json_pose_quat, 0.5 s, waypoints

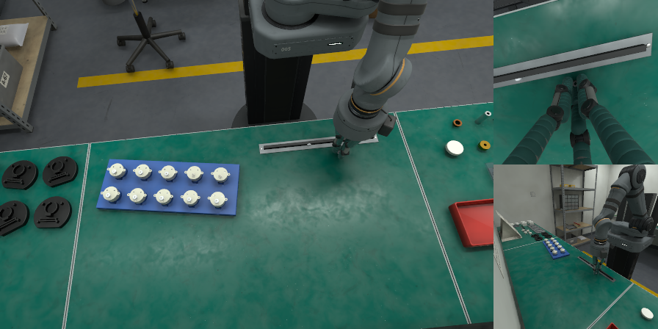R 415 89 812, 0 0 -100, -49 87 0, 9. Base. Camera 754 -163 1528, -42 0 -91, 10 99 -4
{"arm": {"position": [0.415, 0.089, 0.812], "rotation": [0.001, -0.256, 0.967, 0.000], "gripper": 0.009}, "base": [0.000, 0.000, 0.000]}

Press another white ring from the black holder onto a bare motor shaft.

{"arm": {"position": [0.414, 0.087, 0.844], "rotation": [-0.001, -0.254, 0.967, 0.001], "gripper": 0.007}}
